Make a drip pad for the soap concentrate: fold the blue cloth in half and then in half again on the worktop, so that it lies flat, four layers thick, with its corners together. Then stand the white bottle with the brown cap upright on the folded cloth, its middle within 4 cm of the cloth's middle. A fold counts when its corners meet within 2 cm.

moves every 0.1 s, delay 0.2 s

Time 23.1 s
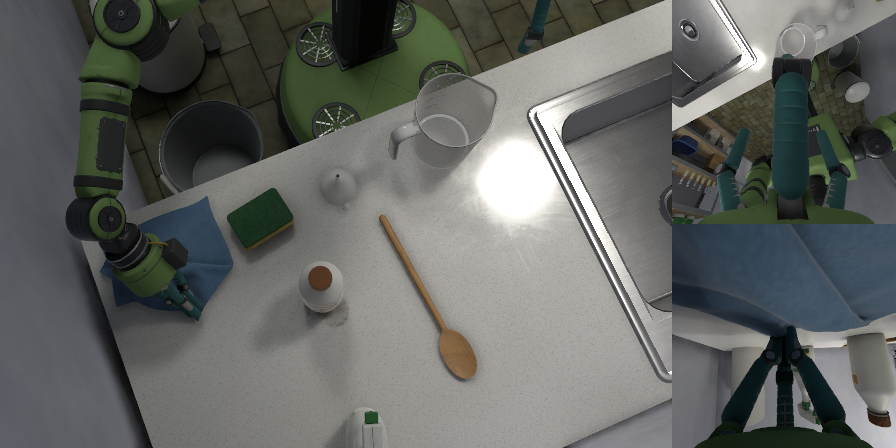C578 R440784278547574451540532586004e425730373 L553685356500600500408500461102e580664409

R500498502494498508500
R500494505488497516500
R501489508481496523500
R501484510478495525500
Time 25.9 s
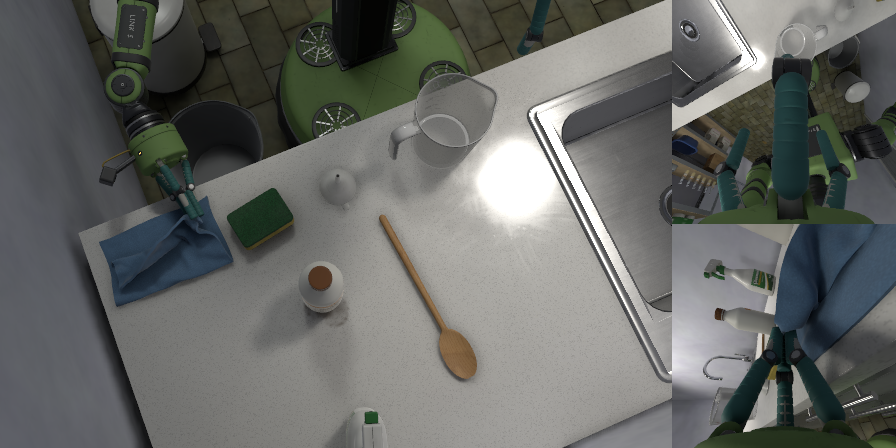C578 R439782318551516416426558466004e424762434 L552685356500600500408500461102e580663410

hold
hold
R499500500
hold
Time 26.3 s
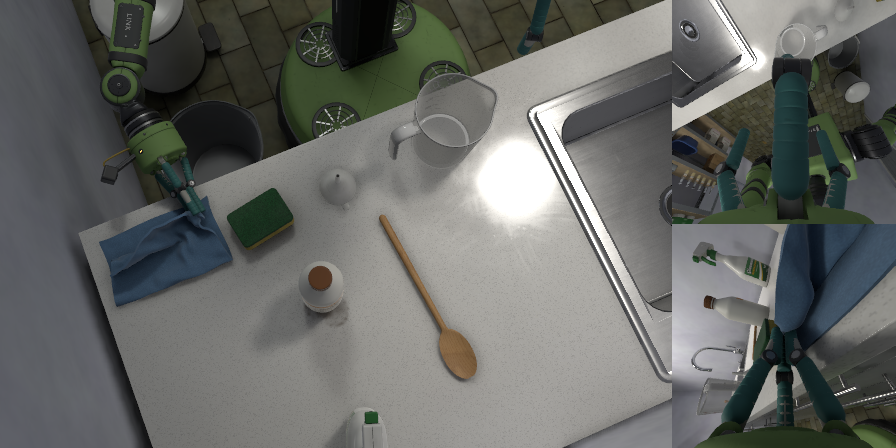C578 R439783319552517416425557466004e423761434 L553685355500600500408500461102e580663410

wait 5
R500500500500500500520
hold
hold
hold
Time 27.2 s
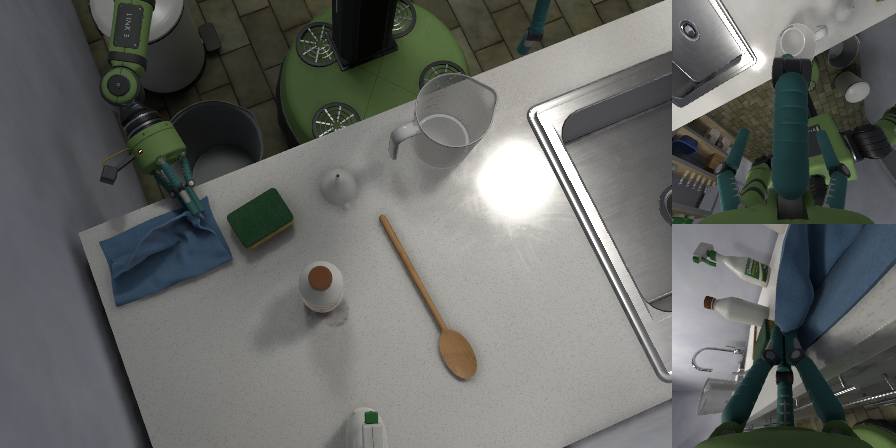C578 R439783319552517416425557466012e423761434 L552685356500600500408500461102e580663410

hold
hold
hold
R497497507
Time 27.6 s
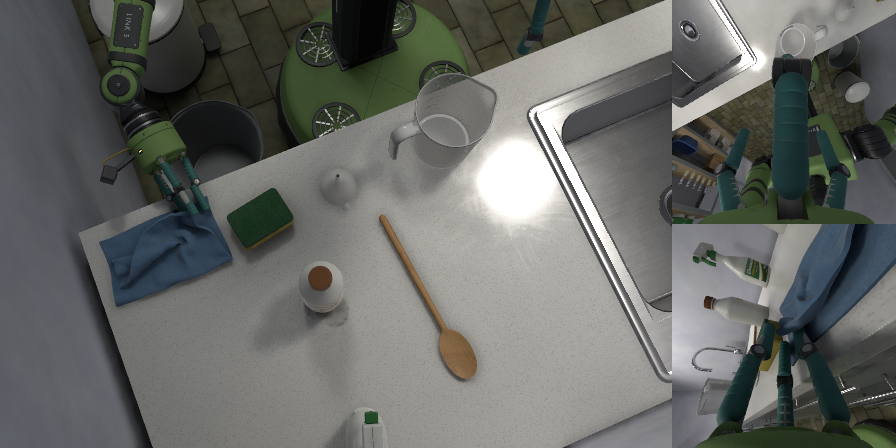C578 R439783319552517416425557466024e423761434 L552685356500600500408500461102e580663410

R493493514500500501500e496488513
R489490520e494482518
R488489522e493478519
R489489521499501500500e494479518
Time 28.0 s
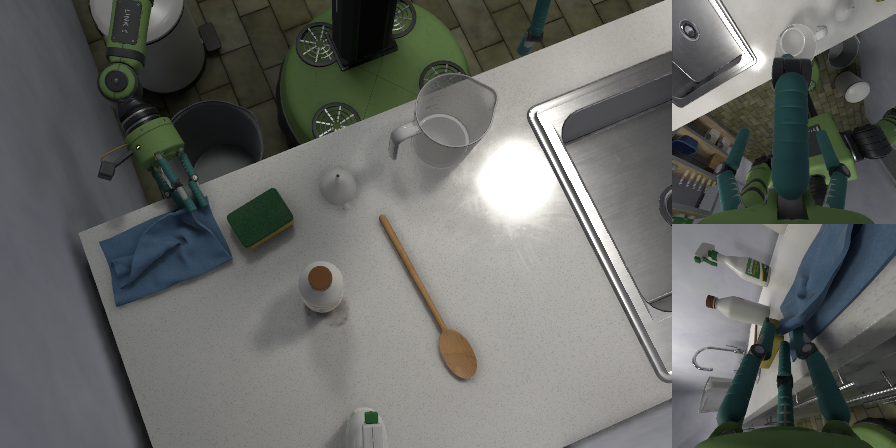C578 R437781322551518416425556466024e422758437 L552685355500600500408500461102e580663410

R490491518e495481516
R493493512
hold
hold
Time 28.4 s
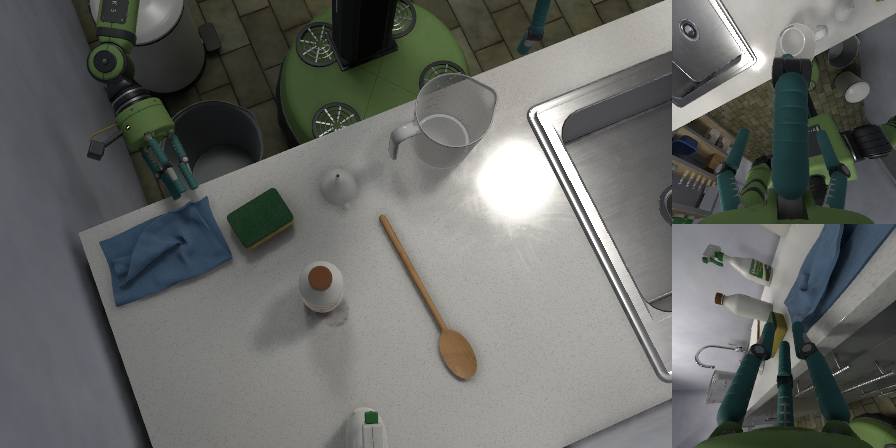C578 R434778328550517415424556466024e420752443 L553685356500600500408500461102e580663410

hold
hold
R495496490505508500514
R489491481510517500500
R485487473514524499500
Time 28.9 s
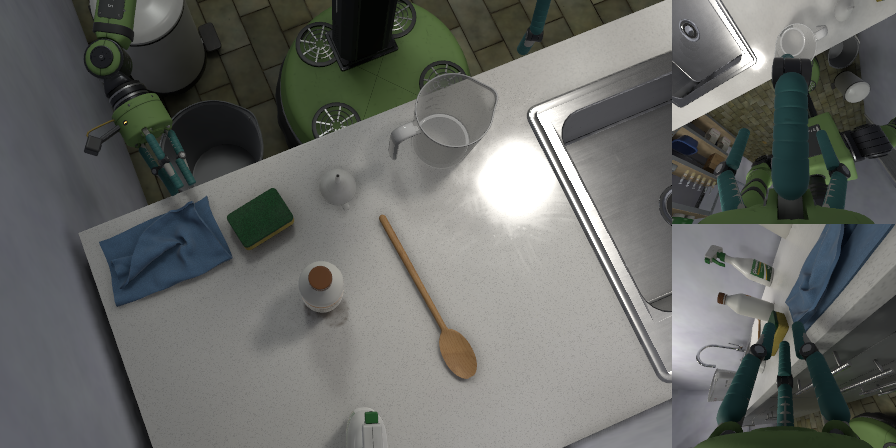C578 R433778328549518415424556468026e420751443 L552685355500600500408500461102e580663410

R484486472515527499500
R484485472515527499500
R486485473514526499500
R487487473514525499500
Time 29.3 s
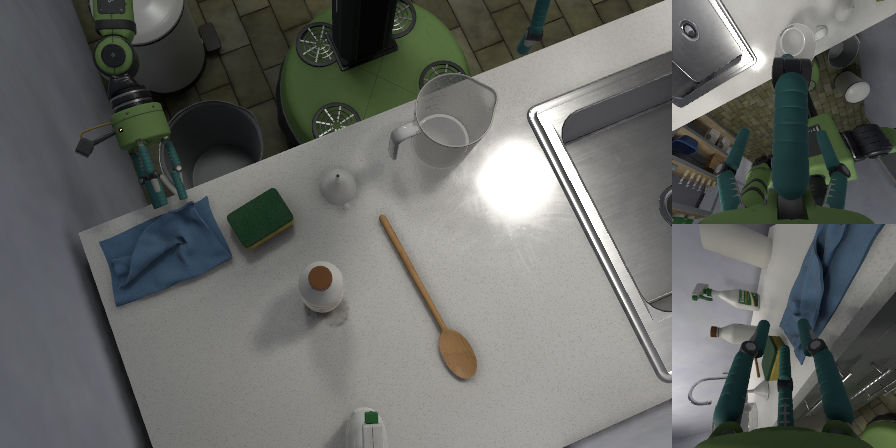C578 R427772318522534408420560503038e413732438 L552685356500600500408500461102e580663410

R487489474514525499500e496431447
R486494472515527499500e503444442
R484500470517530499500e507460439
R481506467519533499500e510479433
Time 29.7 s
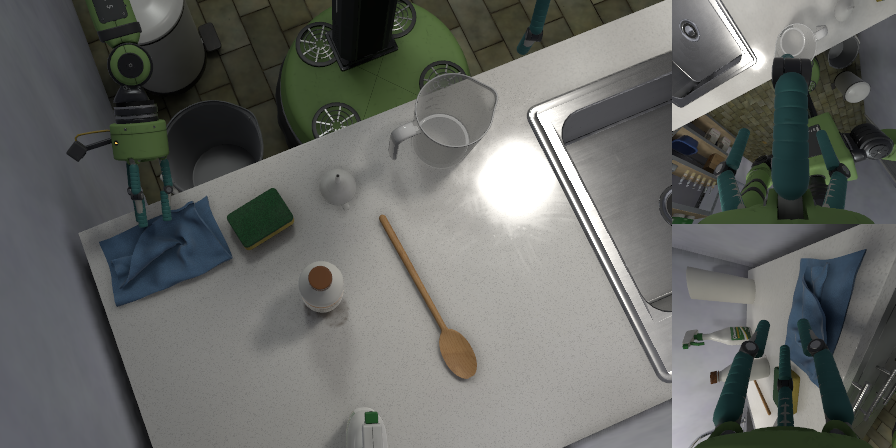C578 R424768311500545411425559530038e410708421 L552685355500600500408500461102e580663410

R479511464521536499500e511500431
R480514465522537498500
R481515467522536498500
R484514472520532498500
